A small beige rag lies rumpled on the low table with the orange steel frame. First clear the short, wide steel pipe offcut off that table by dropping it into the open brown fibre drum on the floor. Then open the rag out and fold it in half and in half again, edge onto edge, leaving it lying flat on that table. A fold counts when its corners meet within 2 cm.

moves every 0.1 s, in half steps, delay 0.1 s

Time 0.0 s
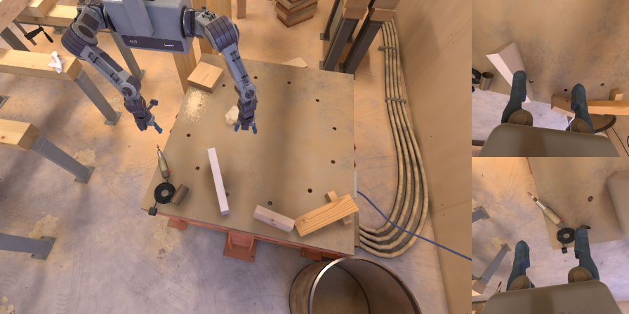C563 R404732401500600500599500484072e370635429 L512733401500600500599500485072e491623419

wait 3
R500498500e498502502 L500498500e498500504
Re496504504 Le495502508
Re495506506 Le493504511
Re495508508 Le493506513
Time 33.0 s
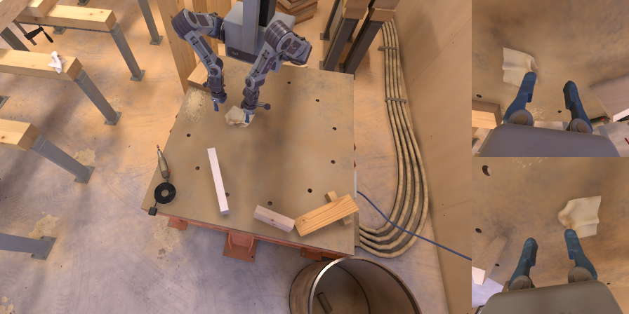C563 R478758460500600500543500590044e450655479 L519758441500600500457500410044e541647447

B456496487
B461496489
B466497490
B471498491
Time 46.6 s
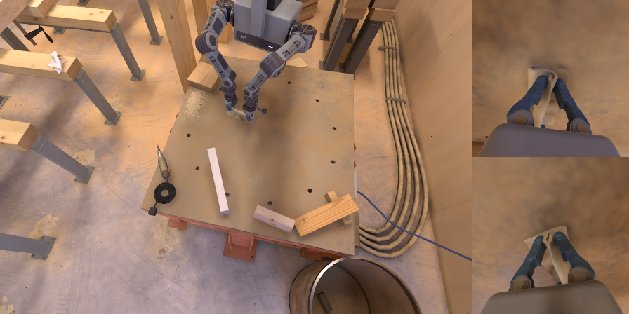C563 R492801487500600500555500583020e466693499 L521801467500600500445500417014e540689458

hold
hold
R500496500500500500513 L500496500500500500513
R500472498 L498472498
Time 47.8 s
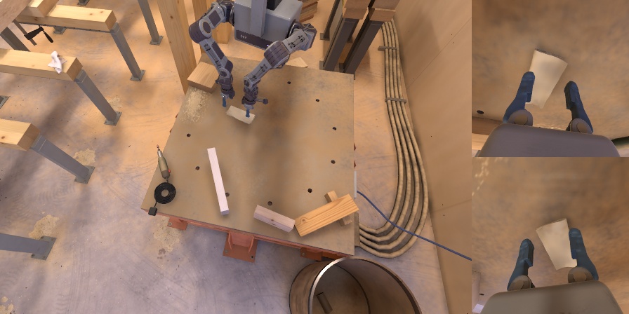C563 R487785487500600500555500584058e461680502 L520785467500600499468499405048e544676458

R450474515500500500503 L497472514500414500500e522496486
R450478515 L497476514500412500500e519498488
R450480515500500500503 L497478512500412500500e515502489
R452482515 L497480512500412500500
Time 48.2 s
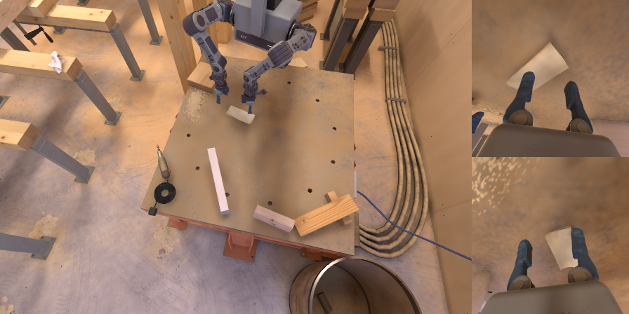C563 R478781490500600500555500584064e454675507 L519780470500600500519500402048e547674456

R450482515500500500503 L497482512500412500500
R452484515 L497482512500412500500
R452484515500500500504 L497482514500416500500
R458486514 L497484512500424500500
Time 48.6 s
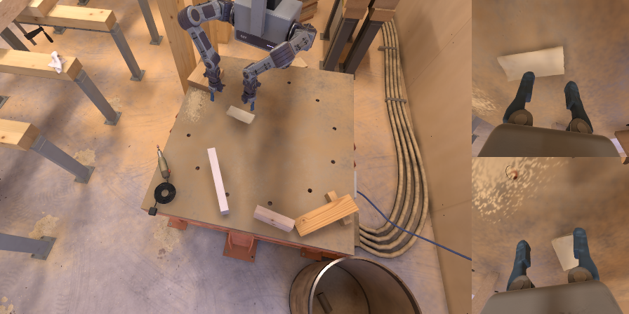C563 R469777492501600499555500584072e448670513 L519776472500600500570500428048e550674455

R465488511 L497486510500436500500
R477492506 L499492506500458500500
hold
R498498502
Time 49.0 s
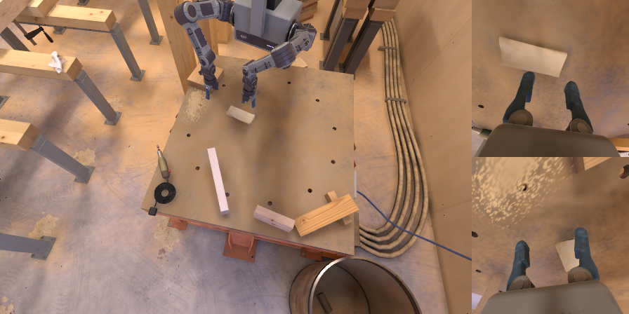C563 R465776494501600499555500584072e445668516 L518774473500600499587500451048e550674454

L500500500
hold
hold
L505532490504500502500
L512566483505500507500
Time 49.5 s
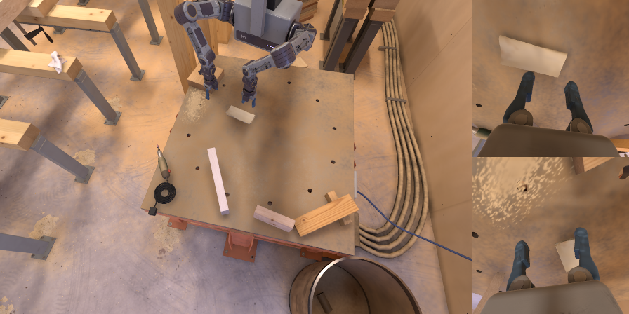C563 R465775494500600500555500584072e445668516 L518774473500600500587500451048e550674454

L516596478505500509500
L516604478505500511500
L512600483e512582483
Re500502500 L507590489e505578492
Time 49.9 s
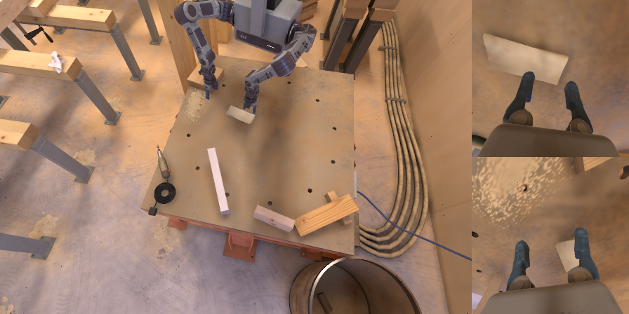C563 R465775494500600500555500584072e445668516 L521790470496600503587505452048e552687450

L505572494
L502556498
L500538500
L500526500
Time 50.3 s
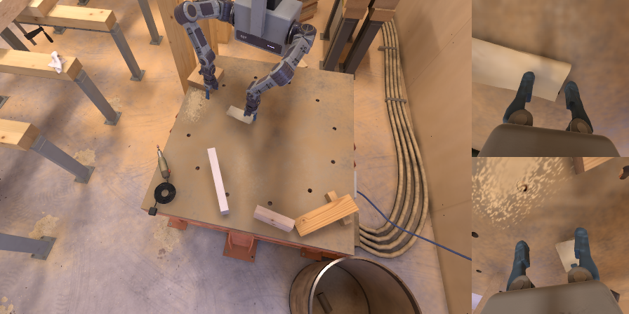C563 R465775494500600500555500584072e445668516 L522802469494600503587507452048e551697450

L500514500
L500508500
hold
hold
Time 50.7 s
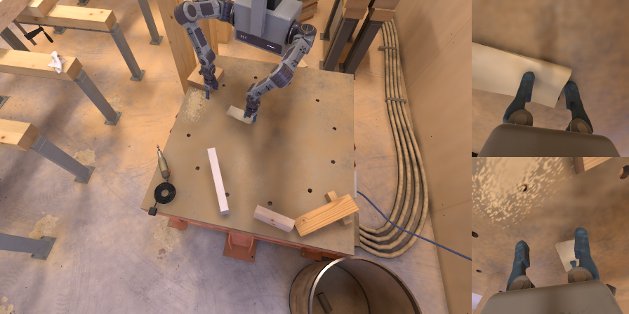C563 R465775494500600500555500584072e445668516 L521804469494600504587507452048e551698451

L496508504500500500490
L493510505500500500490
L489510507500500500490
L485510511
L481510510500500500490
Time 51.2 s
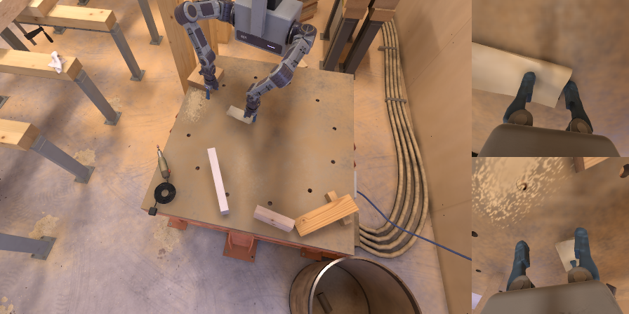C563 R465775494501600499555500584072e445668516 L521804469494600503587507452044e551698451

L485510511500500500490
L485510509500500498490
L487510509498500498490
L491510507498500498490
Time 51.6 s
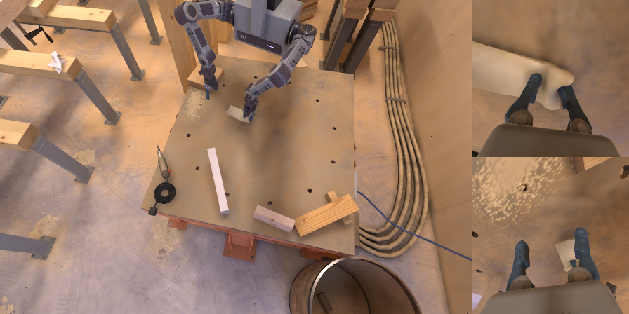C563 R465775494500600500555500584072e445668516 L518804470493600504587508451025e550698452

L493510505498500498490
L496510504498500498490
L500510502498500498493
L502510500498500498495
